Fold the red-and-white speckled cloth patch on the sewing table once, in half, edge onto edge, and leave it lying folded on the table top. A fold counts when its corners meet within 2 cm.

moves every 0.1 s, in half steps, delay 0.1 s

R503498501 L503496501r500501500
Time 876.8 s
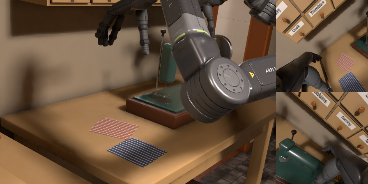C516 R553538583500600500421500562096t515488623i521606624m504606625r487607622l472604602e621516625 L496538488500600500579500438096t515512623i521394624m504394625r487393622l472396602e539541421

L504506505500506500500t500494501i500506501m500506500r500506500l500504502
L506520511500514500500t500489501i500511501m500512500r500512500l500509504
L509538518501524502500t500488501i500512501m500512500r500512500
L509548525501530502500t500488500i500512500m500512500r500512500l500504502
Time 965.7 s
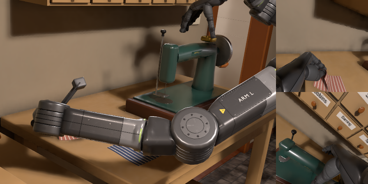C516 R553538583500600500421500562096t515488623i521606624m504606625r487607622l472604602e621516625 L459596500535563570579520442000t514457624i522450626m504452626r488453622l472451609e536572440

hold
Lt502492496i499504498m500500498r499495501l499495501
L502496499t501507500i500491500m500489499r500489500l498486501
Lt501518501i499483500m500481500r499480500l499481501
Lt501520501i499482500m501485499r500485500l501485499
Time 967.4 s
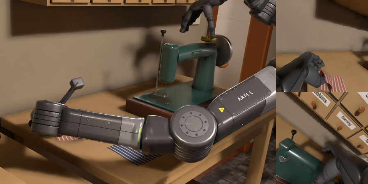C516 R553538583500600500421500562096t515488623i521606624m504606625r487607622l472604602e621516625 L457596498535563570579521442030t515476624i521431626m504431625r488430622l473429610e535571441

L488474472494500506500
L489460464488500508500
L500446464482500510500e500462464
L512438473479500512500
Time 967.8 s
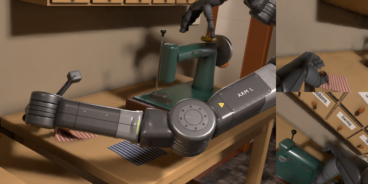C516 R553538583500600500421500562096t515488623i521606624m504606625r487607622l472604602e621516625 L455588490530571563578520440030t515476624i521431626m504431625r488430622l473429610e535566437

L521436480474500511500
L524434483474498509500
L523444486477498508500
L518456490481500507500
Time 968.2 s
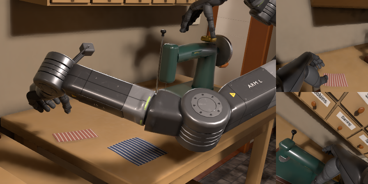C516 R553538583500600500421500562096t515488623i521606624m504606625r487607622l472604602e621516625 L459576486525583550577514438030t515476624i521431626m504431625r488430622l473429610e538557427

L511476496
L506490498
hold
hold
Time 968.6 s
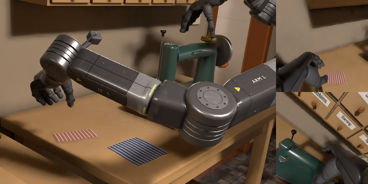C516 R553538583500600500421500562096t515488623i521606624m504606625r487607622l472604602e621516625 L460575486524585547577513437030t515476624i521431626m504431625r488430622l473429610e538554426

L510500492501496508500t500503500i500496500m500497500r500497500l500496500
L516504486502494516500t500507500i500492500m500492500r500493500l500492500
L519508483500492519500
L519508487502494518500m500496500e536480458
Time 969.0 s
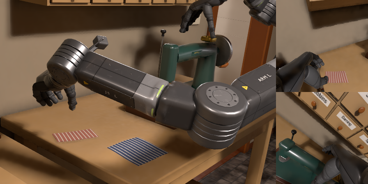C516 R553537583500600500421500562096t515488623i521606624m504606625r487607622l472604602e621516625 L462576483513587548578521441044t515482624i521424626m504423625r488423622l473421610e544551418

L518508490502494516500e534500469
L519510487500494519500e537526474
L525514481500490525500e551558476
L529516473502488531500
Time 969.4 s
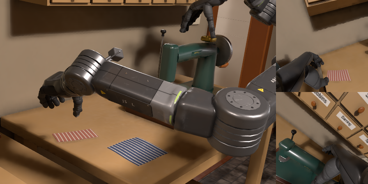C516 R553538583501600500421500562096t515488623i521606624m504606625r487607622l472604602e621516625 L464579481499587549577532444045t515483624i521423626m504423625r488423622l473421610e552556412

L530514470503488533500
L529514473502488531500
L527516475501488532500
L527518475501488534500
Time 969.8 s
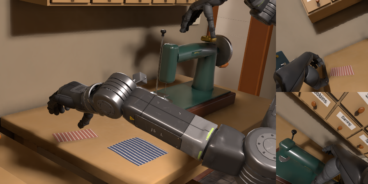C516 R553538583500600500421500562096t515488623i521606624m504606625r487607622l472604602e621516625 L469582475474583549572551452045t515483624i521423626m504423625r488423622l473421610e567572409

L529520475503488533500
L527518475502488531500
L521512482500492523500
L515508488500494517500
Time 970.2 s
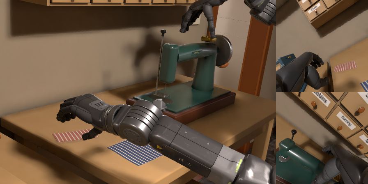C516 R553538583500600500421500562096t515488623i521606624m504606625r487607622l472604602e621516625 L473586470453575547563566458045t515483624i521423626m504423625r488423622l473421610e581584412

L509502495
L504500499
hold
hold
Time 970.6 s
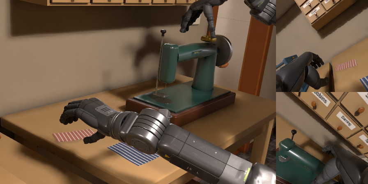C516 R553538583500600500421500562096t515488623i521606624m504606625r487607622l472604602e621516625 L474587469450573546561568459045t515483624i521423626m504423625r488423622l473421610e584587413

hold
hold
L501496504
hold
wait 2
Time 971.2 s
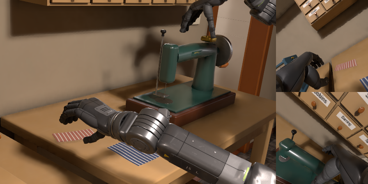C516 R553538583500600500421500562096t515488623i521606624m504606625r487607622l472604602e621516625 L474587469450573546561568459045t515483624i521423626m504423625r488423622l473421610e583586413

hold
hold
hold
hold
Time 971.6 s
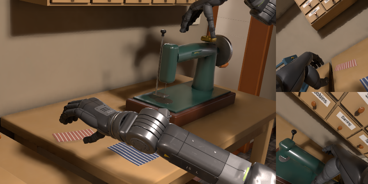C516 R553538583500600500421500562096t515488623i521606624m504606625r487607622l472604602e621516625 L474587469450573546561568459045t515483624i521423626m504423625r488423622l473421610e583586413

hold
hold
hold
hold
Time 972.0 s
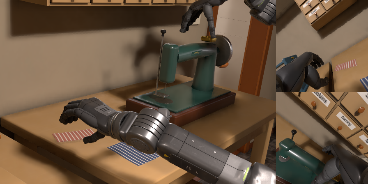C516 R553538583500600500421500562096t515488623i521606624m504606625r487607622l472604602e621516625 L474587469450573546561568459045t515483624i521423626m504423625r488423622l473421610e583586413

done
